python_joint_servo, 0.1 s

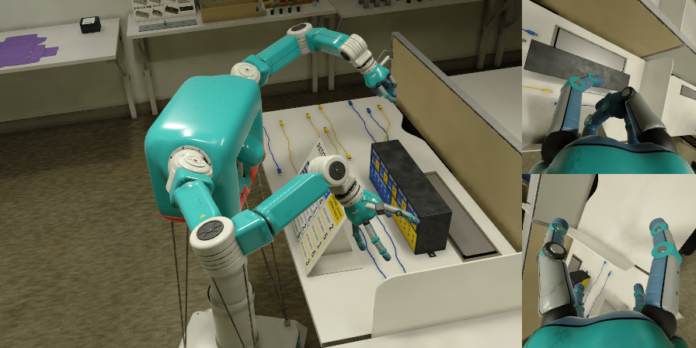R joints 70 80 -50 115 -110 76 54, 533 -337 1177, 64 0 -77, -77 0 -64, 126, tips 0 -73 123, 72 0 123, 0 72 123, -72 0 123. L joints 69 81 -50 116 -110 75 53, 529 343 1175, 64 0 -77, 77 0 64, 0, tips 0 -15 100, 18 0 123, 0 15 77, -18 0 123. Torso joints 512. Base. Camera 505 -1283 2014, -22 79 -58, 97 22 -7
right.servo_j([1.221, 1.392, -0.866, 2.007, -1.919, 1.322, 0.940])
right.gripper.move(0.126)
right.move_thumb(0.000, -0.073, 0.123)
right.move_index(0.072, 0.000, 0.123)
right.move_middle(0.000, 0.072, 0.123)
right.move_ring(-0.072, 0.000, 0.123)
left.servo_j([1.209, 1.415, -0.864, 2.020, -1.912, 1.307, 0.933])
left.gripper.move(0.000)
left.move_thumb(0.000, -0.015, 0.100)
left.move_index(0.018, 0.000, 0.123)
left.move_middle(0.000, 0.015, 0.077)
left.move_ring(-0.018, 0.000, 0.123)
torso.move(0.512)
base.move(0.000, 0.000, 0.000)

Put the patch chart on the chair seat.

left.servo_j([1.209, 1.415, -0.865, 2.019, -1.912, 1.308, 0.933])
left.move_thumb(0.000, -0.023, 0.085)
left.move_index(0.019, 0.000, 0.124)
left.move_middle(0.000, 0.017, 0.079)
base.move(0.008, -0.005, 0.133)
